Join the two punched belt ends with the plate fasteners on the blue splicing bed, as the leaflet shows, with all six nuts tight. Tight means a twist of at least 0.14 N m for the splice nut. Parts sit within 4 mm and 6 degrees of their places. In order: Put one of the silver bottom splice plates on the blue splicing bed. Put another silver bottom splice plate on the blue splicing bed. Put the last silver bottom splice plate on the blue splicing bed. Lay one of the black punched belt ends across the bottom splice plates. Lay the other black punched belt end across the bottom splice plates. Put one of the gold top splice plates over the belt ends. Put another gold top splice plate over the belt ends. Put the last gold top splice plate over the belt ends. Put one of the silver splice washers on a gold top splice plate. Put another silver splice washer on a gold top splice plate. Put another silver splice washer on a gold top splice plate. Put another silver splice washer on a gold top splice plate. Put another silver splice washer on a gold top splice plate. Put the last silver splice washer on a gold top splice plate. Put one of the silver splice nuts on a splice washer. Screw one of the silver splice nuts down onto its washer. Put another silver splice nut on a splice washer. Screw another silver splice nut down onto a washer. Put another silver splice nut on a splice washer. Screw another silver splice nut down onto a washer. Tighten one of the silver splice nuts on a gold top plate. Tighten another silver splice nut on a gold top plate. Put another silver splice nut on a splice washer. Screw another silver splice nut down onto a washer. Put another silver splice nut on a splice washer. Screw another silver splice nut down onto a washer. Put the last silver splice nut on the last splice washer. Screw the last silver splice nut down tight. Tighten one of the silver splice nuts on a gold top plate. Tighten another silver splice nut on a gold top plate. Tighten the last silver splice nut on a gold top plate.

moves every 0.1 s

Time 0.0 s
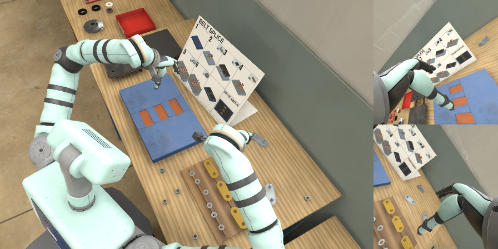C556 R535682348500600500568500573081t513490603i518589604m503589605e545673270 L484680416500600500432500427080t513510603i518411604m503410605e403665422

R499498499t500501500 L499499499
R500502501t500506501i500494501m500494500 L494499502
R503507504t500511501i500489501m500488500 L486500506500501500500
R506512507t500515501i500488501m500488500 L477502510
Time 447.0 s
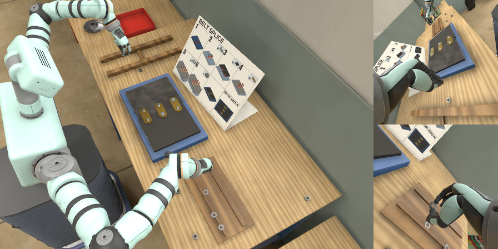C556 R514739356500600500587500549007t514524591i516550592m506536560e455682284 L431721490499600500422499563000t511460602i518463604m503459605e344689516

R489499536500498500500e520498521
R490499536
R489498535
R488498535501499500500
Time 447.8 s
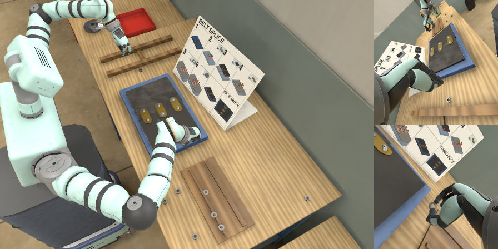C556 R504739390500600499585501552007t514524591i516550591m506536560e470682305 L431721490499600500422499563000t511460602i518463604m503459605e344689516

R489498536501499499500
R488499535501498499500e512498533
R489499534
R489499534500499500500
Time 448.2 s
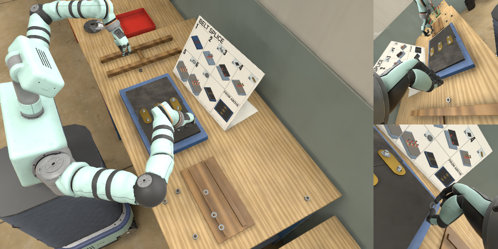C556 R500739406500600500584500554007t514524591i516550591m506536560e476681319 L431721490498600500422499563000t511460602i518463604m503459605e344689516

R489498535500499500500
R489498535500498500500
R489498534
R489499532501499500500
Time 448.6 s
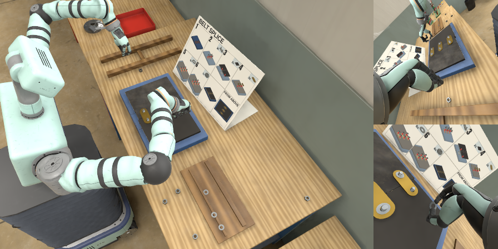C556 R495739422500600499583501555007t514524591i516550591m506536560e478681335 L431721491499600500422499563000t511460602i518463604m503459605e344689516

R491500528
R492501525501499499500
R494504518
R496507512501499500500
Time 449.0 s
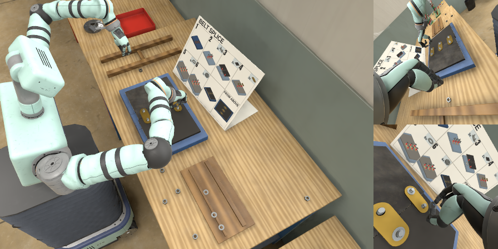C556 R492740433500600500583500556007t514524591i516550591m506536560e478683346 L431721491499600500422499563000t511460602i518463604m503459605e344689516

R498509506
R498508501
hold
R499500498
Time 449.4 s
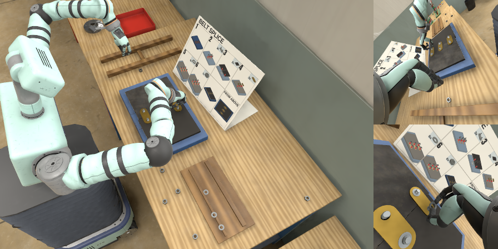C556 R491744435500600500582500557007t514524591i516550591m506536560e478685348 L431721491499600500422499563000t511460602i518463604m503459605e344689516

hold
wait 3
R500498498
R500498497
hold
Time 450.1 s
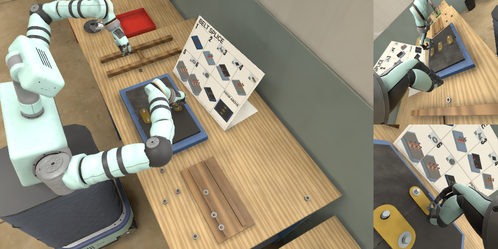C556 R491744435500600500582500557007t514524591i516550591m506536560e478685348 L431721491499600500422499563000t511460602i518463604m503459605e344689516

hold
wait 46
R500500499
R501502499
R501502499
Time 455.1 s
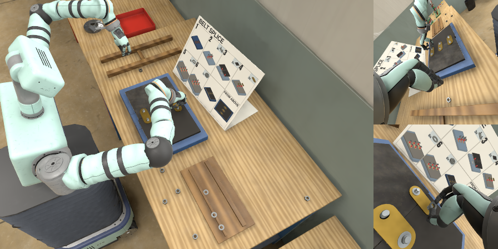C556 R491744435500600500582500557007t514524591i516550591m506536560e478685348 L431721491499600500422499563000t511460602i518463604m503459605e344689516

R501502499
R501502499
R500502499
R500503499
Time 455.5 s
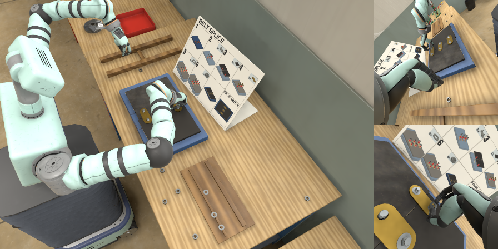C556 R492746435500600500582500557007t514524591i516550591m506536560e478686348 L431721491499600500422499563000t511460602i518463604m503459605e344689516

R500503499
R500503499
R499503499
hold
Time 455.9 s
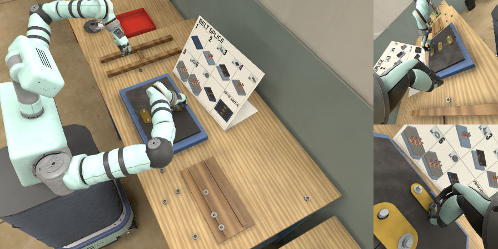C556 R492748435500600500582500557007t514524591i516550591m506536560e479688348 L431721491499600500422499563000t511460602i518463604m503459605e344689516

hold
hold
hold
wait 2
R500499499
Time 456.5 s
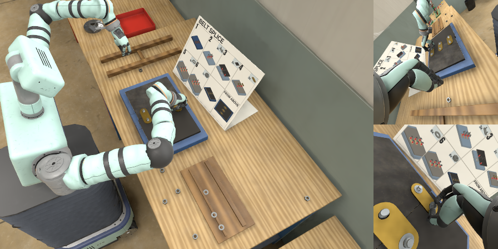C556 R492748435500600500582500557007t514524591i516550591m506536560e479688348 L431721491499600500422499563000t511460602i518463604m503459605e344689516

hold
hold
hold
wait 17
Rt499500500i500499500
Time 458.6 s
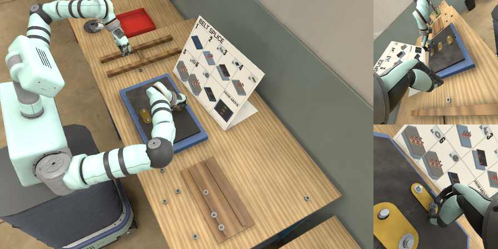C556 R492748435500600500582500557007t514524591i516550591m506536560e479688348 L431721491499600500422499563000t511460602i518463604m503459605e344689516

Rt500499500i500501500
Rt500498500i500502500
Rt500497500i500503500
Rt500496500i500505500
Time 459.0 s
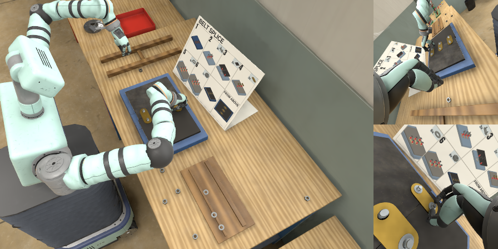C556 R492748435500600500582500557009t514522591i516552591m506536560e479688348 L431721491499600500422499563000t511460602i518463604m503459605e344689516

Rt499493500i498510500m500500501
R499498499t499496500m500500502
Rt500498499
hold
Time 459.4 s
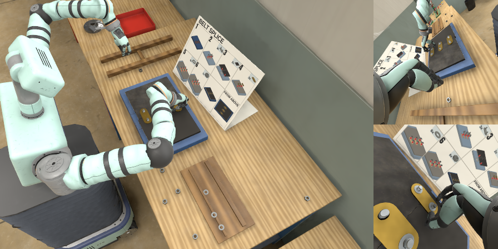C556 R492748435500600500582500557019t513517591i514561592m506536562e479688348 L431721491499600500422499563000t511460602i518463604m503459605e344689516

hold
hold
R499495498
R499488498
R500482496499500500500
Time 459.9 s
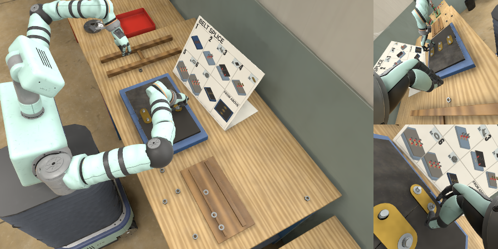C556 R492746435500600500582500557020t514517590i514562592m506536562e478687348 L431721491499600500422499563000t511460602i518463604m503459605e344689516

R502477491
R505479481
R508488470500501500500e500493473
R510494461e499495466
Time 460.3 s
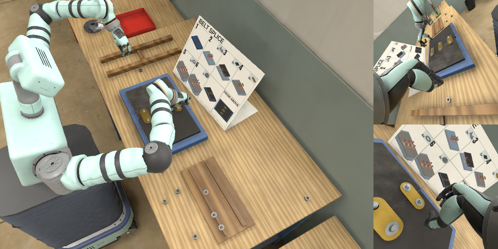C556 R494739430500600499582500557020t514517590i514562592m506536562e478682340 L431721491499600500422499563000t511460602i518463604m503459605e344689516

R511497456500502500500
R511499455
R512501455500501500500
R513500455499502500500
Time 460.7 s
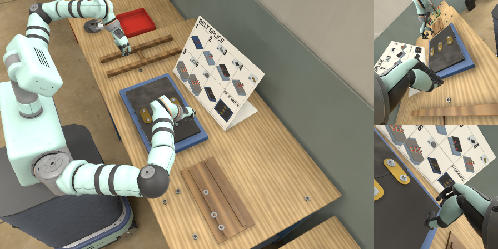C556 R500739408501600500584499555020t514517590i514562592m506536562e476682321 L431721490499600500422499563000t511460602i518463604m503459605e344689516

R512498455
R512498454500502500500
R513499454500502500500
R513500454
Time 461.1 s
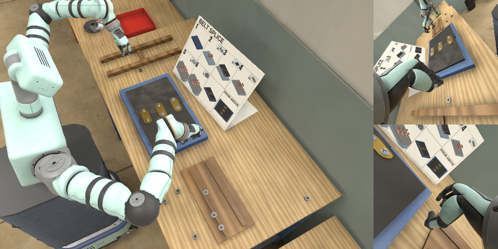C556 R506739388501600500585499552020t514517590i514562592m506536562e470682303 L431721490499600500422499563000t511460602i518463604m503459605e344689516

R512500453499502501500
R511500452
R511500453500502500500
R511500453
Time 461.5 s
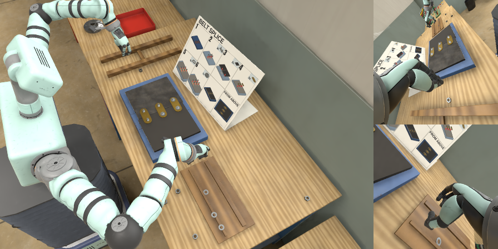C556 R511739370500600500586500550020t514517590i514562592m506536562e460683289 L431721490499600500422499563000t511460602i518463604m503459605e344689516

R512500454500502500500
R512499455
R512499454499502500500
R512499455499502500500
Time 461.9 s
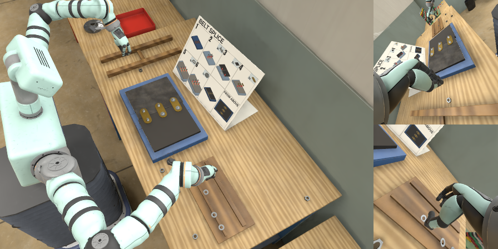C556 R517740347500600500588500548020t514517590i514562592m506536562e450682280 L431721490499600500422499563000t511460602i518463604m503459605e344689516

R512498455
R512501457500502500500
R511505460
R509512468
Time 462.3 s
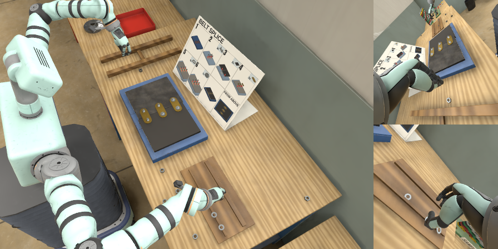C556 R523741328500600500589500546020t514517590i514562592m506536562e444681276 L431721490499600500422499563000t511460602i518463604m503459605e344689516

R506521480499501500500
R503525491
R500523497
R499517500500500499500
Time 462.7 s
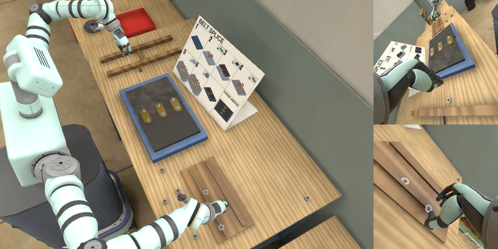C556 R525752323499600499589501545020t514517590i514562592m506536562e445683276 L431721490499600500422499563000t511460602i518463604m503459605e344689516

R499511500
R498506500
hold
R499499500
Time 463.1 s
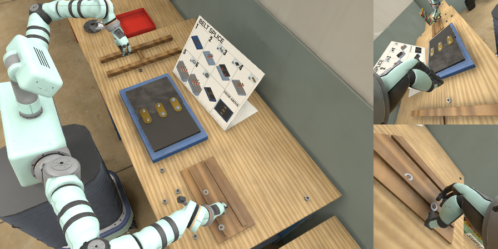C556 R525755323500600499589500545020t514517590i514562592m506536562e446683276 L431721490499600500422499563000t511460602i518463604m503459605e344689516

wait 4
R499498501
hold
R499498501
hold
hold
hold
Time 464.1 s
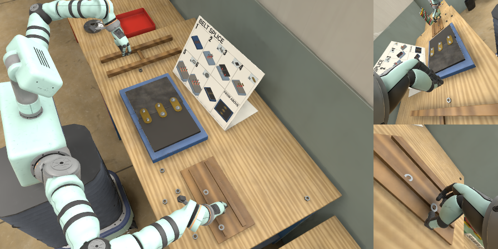C556 R525755323500600499589500545020t514517590i514562592m506536562e446683276 L431721490499600500422499563000t511460602i518463604m503459605e344689516

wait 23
R499499499
R500500498
R500501498
R500501498
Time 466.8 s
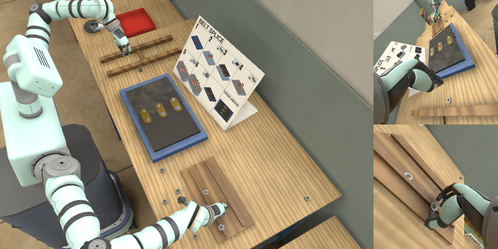C556 R525756322500600499589500545020t514517590i514562592m506536562e446684276 L431721490499600500422499563000t511460602i518463604m503459605e344689516

R499500499
hold
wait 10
Rt501505500i501495500
hold
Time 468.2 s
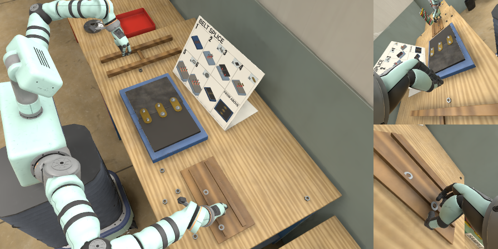C556 R525756322500600499589500545019t514518590i514561592m506536562e447684276 L431721490499600500422499563000t511460602i518463604m503459605e344689516

Ri500495500
Ri500495500
Rt500501500i500495500
Rt500502500i501495500
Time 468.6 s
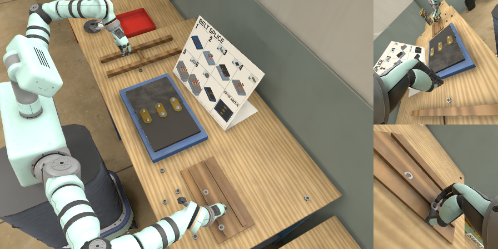C556 R525756322500600499589500545011t515522590i515554592m506536562e447684276 L431721490499600500422499563000t511460602i518463604m503459605e344689516

Rt500503500i501495500
Rt500504500i500497500
Rt500499500i500500499
Rm500500499
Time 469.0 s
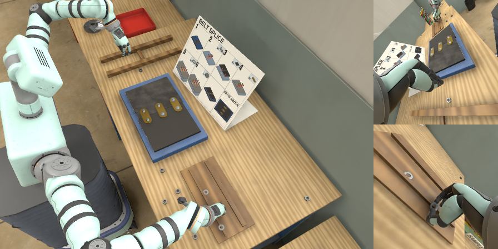C556 R525756322500600499589500545007t515524591i515551592m506536562e446684276 L431721490499600500422499563000t511460602i518463604m503459605e344689516

Rt500500499i500498499m500500498
Ri500498500
hold
Rt500504501i500497501m499500502
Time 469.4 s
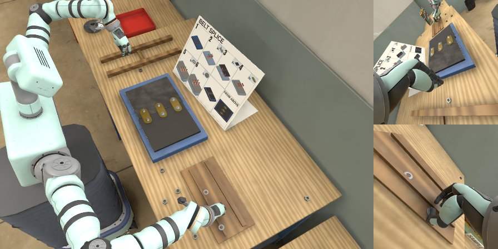C556 R525756322500600499589500545007t515524590i515550591m506536560e447684276 L431721490499600500422499563000t511460602i518463604m503459605e344689516

Rt500504501i500496501
R499497500t500504500i500501500
R498497499t500504500
R498496499t500504500
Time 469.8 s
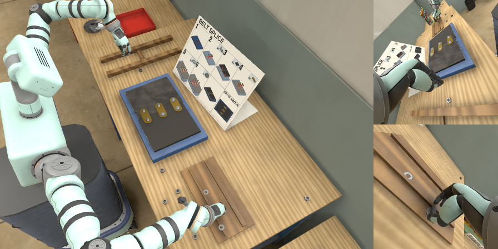C556 R525756322500600499589500545003t515528591i515549592m505536562e446684276 L431721490499600500422499563000t511460602i518463604m503459605e344689516

R499495500
Rt500504500
Rt500504499
hold
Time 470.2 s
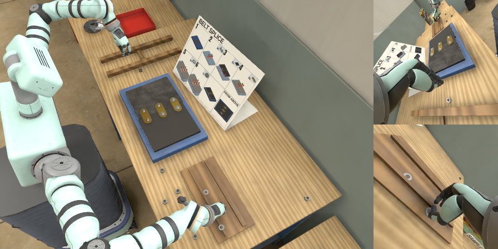C556 R525755322500600499589500545000t515532591i515551591m505536562e446683276 L431721490499600500422499563000t511460602i518463604m503459605e344689516

Rt500503500
Rt500503500
Rt500501500
Rt500499500i500498500m500500499
Rt500501500m501500500
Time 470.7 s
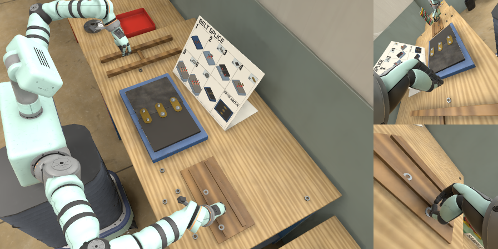C556 R525755322500600499589500545000t515535590i515550591m505536562e446683276 L431721490499600500422499563000t511460602i518463604m503459605e344689516

Rt500502500i500495500
hold
Ri501495500
Ri501495500m499500500
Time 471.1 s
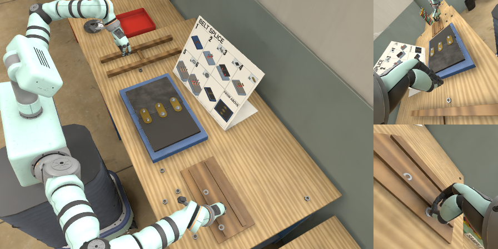C556 R525755322500600499589500545000t515536591i516546592m506536562e446683276 L431721490499600500422499563000t511460602i518463604m503459605e344689516

Rt500501499i500499499m499500499
Rt500502499i500499499
Rm500500498
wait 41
R500498497
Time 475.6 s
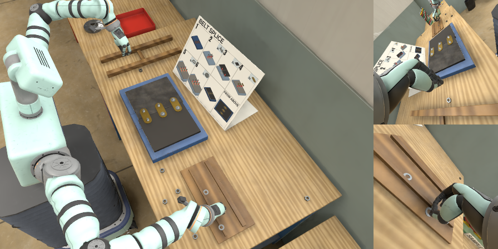C556 R525755322500600499589500545000t514536591i516546592m505536560e446683276 L431721490499600500422499563000t511460602i518463604m503459605e344689516

R501497494501500499500t500498500i500501500
R502496492501500498500t500490501i499509500m500500501
R503496490501500498500t499483500i498514499m500500502
R504497490501500498500t499484499i498514499
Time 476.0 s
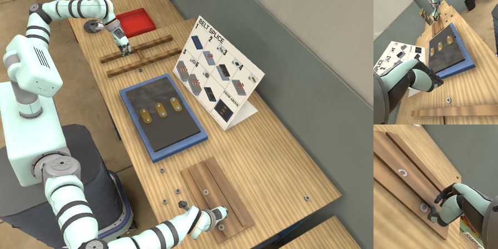C556 R527754318503600501589497545008t514525591i514556592m505536562e445683276 L431721490499600500422499563000t511460602i518463604m503459605e344689516

R505497489501500498500t500489500
R505498489501500498500t500494500
R506498490501500498500
R505499491
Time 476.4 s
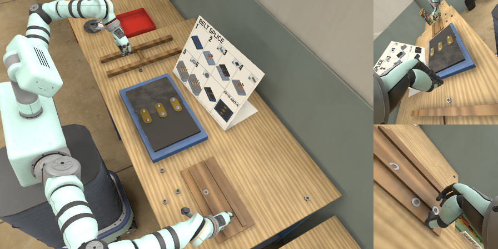C556 R530754314505600502589494545020t514517591i514562591m505536562e445683275 L431721490499600500422499563000t511460602i518463604m503459605e344689516

R504500492500500498500
R502502495
R501502496
hold
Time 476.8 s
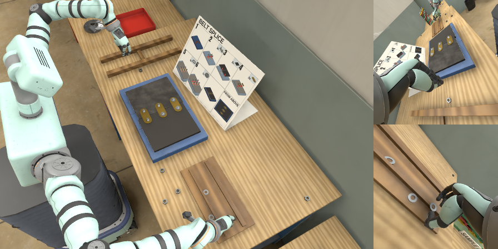C556 R531755312507600502589493545020t514517591i514562591m505536562e445684276 L431721490499600500422499563000t511460602i518463604m503459605e344689516

hold
R499499500
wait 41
R499499500
hold
R500500500
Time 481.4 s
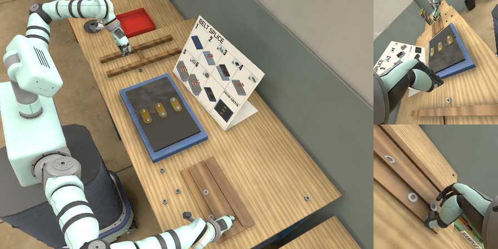C556 R531756312507600502589493545020t514517591i514562591m505536562e445684276 L431721490499600500422499563000t511460602i518463604m503459605e344689516

hold
R499499500
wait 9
Rt501505500i501495501
hold
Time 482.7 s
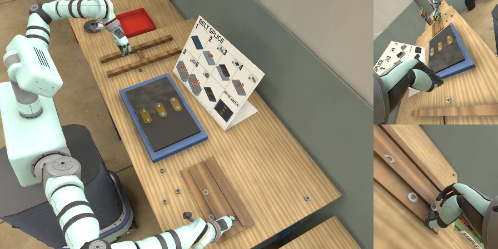C556 R532756312507600502589493545019t514517591i514561591m505536562e446684276 L431721490499600500422499563000t511460602i518463604m503459605e344689516

Rt500505500
Ri500495500
Ri500494500
Rt500501500i500494500
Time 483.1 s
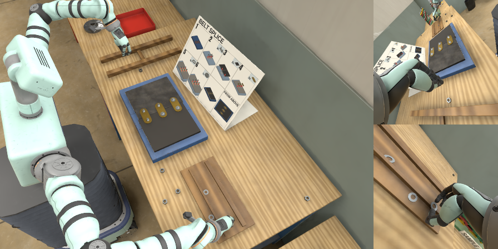C556 R532756312507600502589493545011t514522591i514554592m505536562e446684276 L431721490499600500422499563000t511460602i518463604m503459605e344689516

Rt501502500i501494500
Rt500504499i500499499
Rt500500499i500499499
Rm500500499
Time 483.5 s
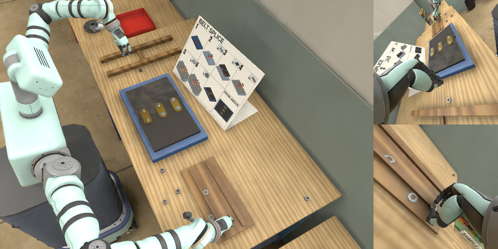C556 R531756312507600502589493545008t514524591i515552592m505536562e446684276 L431721490499600500422499563000t511460602i518463604m503459605e344689516

R499499500m500500498
Ri500498499
Rt500501500
hold
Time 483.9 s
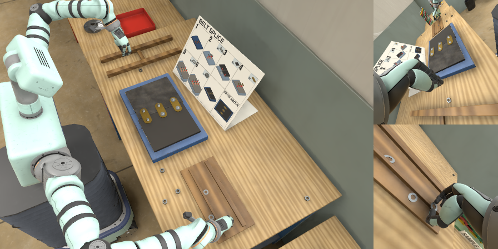C556 R532756312507600502589493545009t514523590i515551591m505536560e446684276 L431721490499600500422499563000t511460602i518463604m503459605e344689516

hold
R499497500
R499496499
R499495499
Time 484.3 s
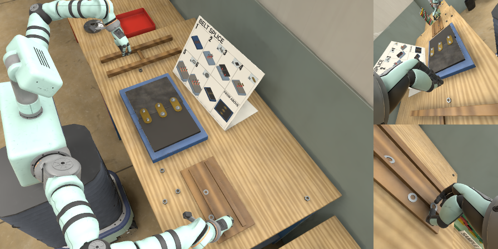C556 R531756312507600502589493545008t514523590i515551591m505536560e446684276 L431721490499600500422499563000t511460602i518463604m503459605e344689516

hold
hold
hold
hold
hold
hold
hold
hold
R499498500
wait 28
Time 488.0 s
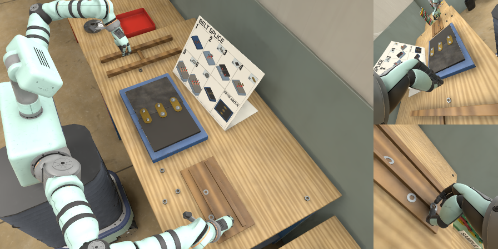C556 R531755312507600502589493545008t514523590i515551591m505536560e445684276 L431721490499600500422499563000t511460602i518463604m503459605e344689516

R499492500500500501500
R499485500500500502500
R500480500499500502500
R500476501499499502500
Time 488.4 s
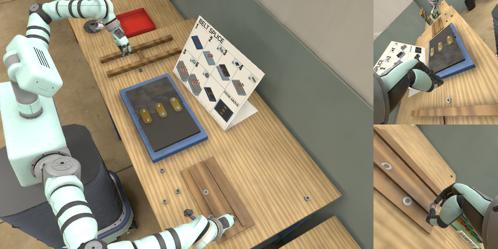C556 R532749312504600501589496546008t514523590i515551591m505536560e445683275 L431721490499600500422499563000t511460602i518463604m503459605e344689516

R497472504499499503500
R494472510499499503500
R489479521499499502500
R485488530
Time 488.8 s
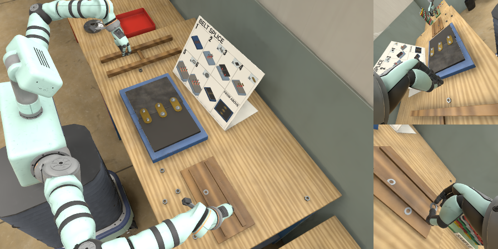C556 R528739318501600500588499547008t514523590i515551591m505536560e443681275 L431721490499600500422499563000t511460602i518463604m503459605e344689516

R484495534500499501500
R484498535
R483498535500499500500
R482498535500499500500
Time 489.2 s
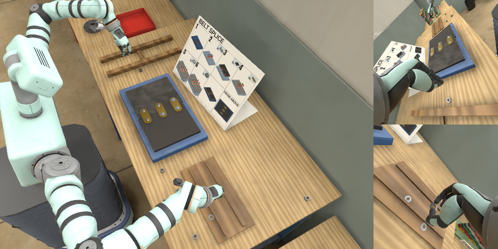C556 R521739334500600500588500548008t514523590i515551591m505536560e444681276 L431721490499600500422499563000t511460602i518463604m503459605e344689516

R483499536
R483500536500499500500
R483499535
R482499534501498500500
